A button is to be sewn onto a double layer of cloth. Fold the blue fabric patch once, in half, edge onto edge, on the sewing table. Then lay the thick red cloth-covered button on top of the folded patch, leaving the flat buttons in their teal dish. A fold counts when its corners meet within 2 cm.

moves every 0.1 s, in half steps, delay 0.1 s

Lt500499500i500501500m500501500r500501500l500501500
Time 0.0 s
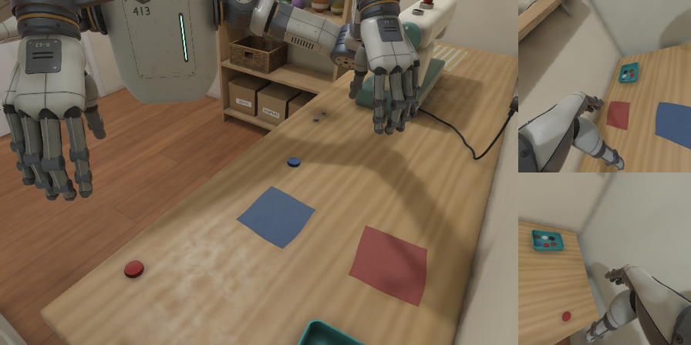C539 R452561332500600500518500402096t515488623i521606624m504606625r487607622l472604602e387537376 L550565374501600500482500598096t515512623i521394624m504394625r487393622l472396602e557563445

L493506499500496500500t500489501i500512501m500512500r500512500l500509505e502500508
L484516500500488500500i500513501l500508504e505494518
L470530501499480498500t500485501i500513501m500512500r500512500e504498519
L457544501501476497500t500487500i500512500m500512500r500512500l501510504
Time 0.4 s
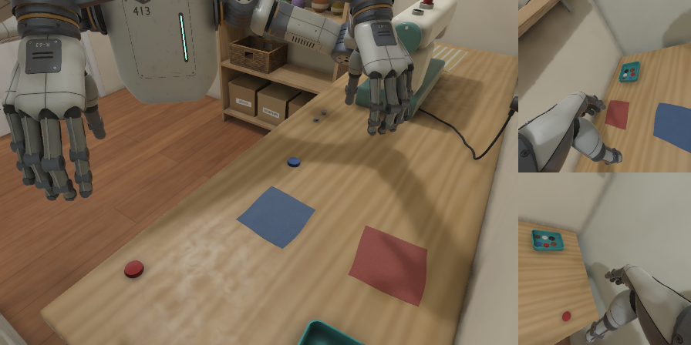C539 R452561332500600500518500402096t515488623i521606624m504606625r487607622l472604602e387537376 L548568374501600500476500597082t515502624i521406625m504405625r487404622l472404607e558562447

L444554502502474499500t500487500i500511500m500512500r500512500l500513502e497512499
L438560501500472500500t500488500i500510500m500512500r500512500l500513501e495514491
L436562502500472500500t500488500i500511500m500512500r500512500l500510500e490520478
L434564501500470500500t500490500i500511500m500512500r500512500l500509499e485520465
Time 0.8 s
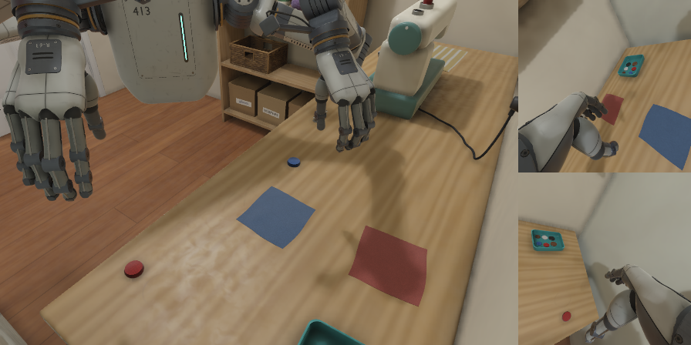C539 R452561332500600500518500402096t515488623i521606624m504606625r487607622l472604602e387537376 L535580375502600501458500591053t515487624i521420626m504419625r488418622l473420609e557565447

L436564500499468498500t500492500i500506500m500505500r500505500l500504500e482514457
L436564500499468498500t500498500i500504500m500505500r500505500l500504500e481512451
L438564501500470500500t500498500e476512447
L441568501502470499500t500497499i500504499e471514445
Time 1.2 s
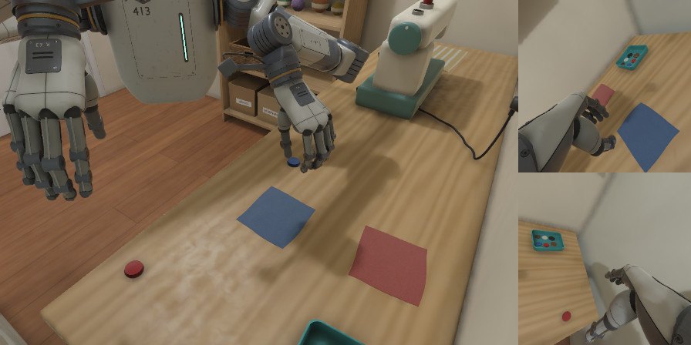C539 R452561332500600500518500402096t515488623i521606624m504606625r487607622l472604602e387537376 L521594375503600501438501578035t515478624i521428626m504428625r488428622l472426609e554568438

L445568501502472499500t500501500i500501500e468514447
L454566501500474500500t500499500e471506452
L468558500500476500500e480498461
L479550500500478500500t500499500e480498470
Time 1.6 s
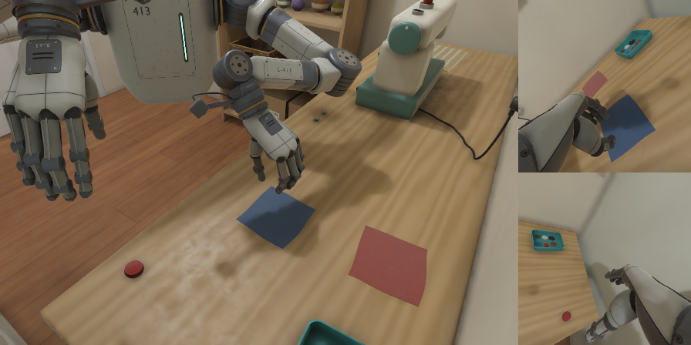C539 R452561332500600500518500402096t515488623i521606624m504606625r487607622l472604602e387537376 L510609375503600502423501564033t515477624i521430626m504430625r488429622l472427609e547571427

L488540500500486500500e487500482
L494530501500494500500e495498491
L498516501e498498497
L500506500
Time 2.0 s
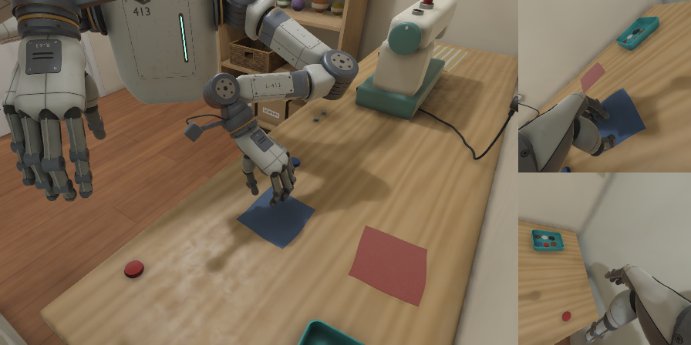C539 R452561332500600500518500402096t515488623i521606624m504606625r487607622l472604602e387537376 L508617376504600502418502557032t515477624i521430626m504430625r488429622l472427609e545571422

hold
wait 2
L498506501
L498516504
L498524504500502500500
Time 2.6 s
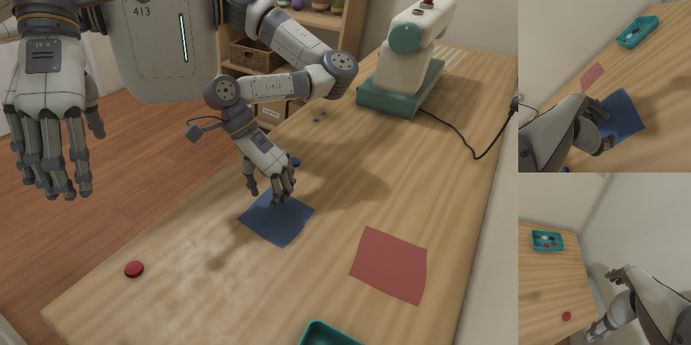C539 R452561332500600500518500402096t515488623i521606624m504606625r487607622l472604602e387537376 L508617376503600502418501557032t515477624i521430626m504430625r488429622l472427609e545571422

L498526504
L499524503
L500520500
L500516500
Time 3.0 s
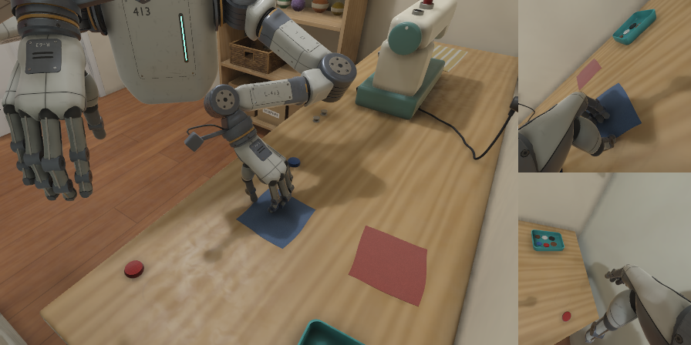C539 R452561332500600500518500402096t515488623i521606624m504606625r487607622l472604602e387537376 L508623376504600502418502558032t515477624i521430626m504430625r488429622l472427609e544573423

L501514502
L501510502
L501508502
Lt502500501
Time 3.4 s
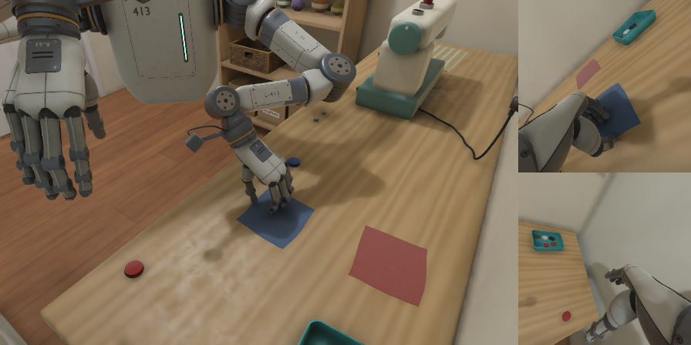C539 R452561332500600500518500402096t515488623i521606624m504606625r487607622l472604602e387537376 L508623376503600502418501558032t514477624i521430626m504430625r488429622l472427609e544573423

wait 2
L501508502
hold
L501506502502500499500t502500501
L501506502503500501500t503500500
Lt502501500
L500506500
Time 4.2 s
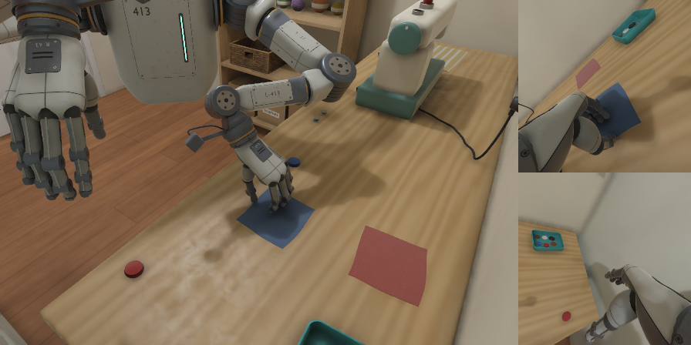C539 R452561332500600500518500402096t515488623i521606624m504606625r487607622l472604602e387537376 L508622376502600503418500558031t515476625i521430626m504430625r488429622l472427609e545573424

hold
hold
Lt500495500i500506500m500505500r500505500l500505500
L502506499
L503506498i500506500m500505500r500505500l500505500
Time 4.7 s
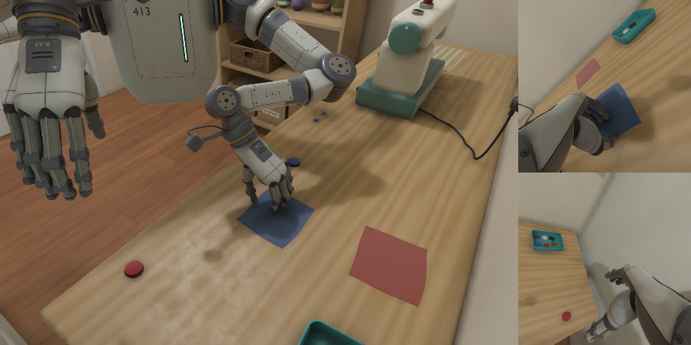C539 R452561332500600500518500402096t515488623i521606624m504606625r487607622l472604602e387537376 L508622376503600503418500558029t515476625i521432626m504432625r488432622l472429609e544573423

L507506496t500494500i500506500m500505500r500505500l500505500
L507506496t500493500i500506500m500505500r500505500l500505500
L508506498i500506500m500505500r500505500l500506500
L508506498t500491499i500507500m500505500r500505500l500506500
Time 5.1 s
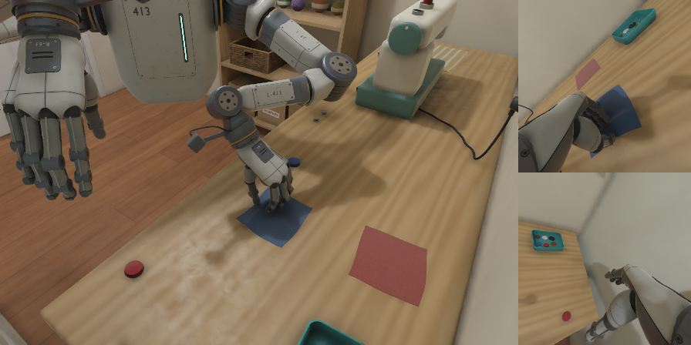C539 R452561332500600500518500402096t515488623i521606624m504606625r487607622l472604602e387537376 L508622375502600503418500558020t515474625i521439626m504438626r488438622l472436609e545572424

L507506496t500490499i500506500m500505500r500505500l500506500
L507504496i500507500m500506500r500505500l500506500
L505504497t501492499i500507499m500506499r500506500l500506500
L505506497t500494500i500507499m500506500r500506500l500506500
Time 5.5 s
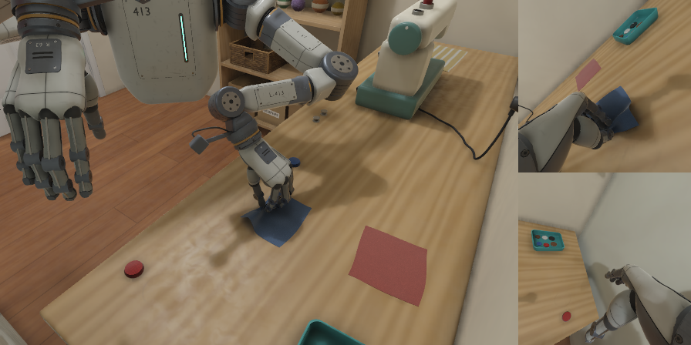C539 R452561332500600500518500402096t515488623i521606624m504606625r487607622l472604602e387537376 L510622375502600503418500558005t515466625i521447626m504445626r488444622l472443610e545572424

L507506496t500493500m500505500r500506500l501506500
L508506498t501492499m500505500r500506500l501505500
Lt501489499m500505500
L504506500m500501500
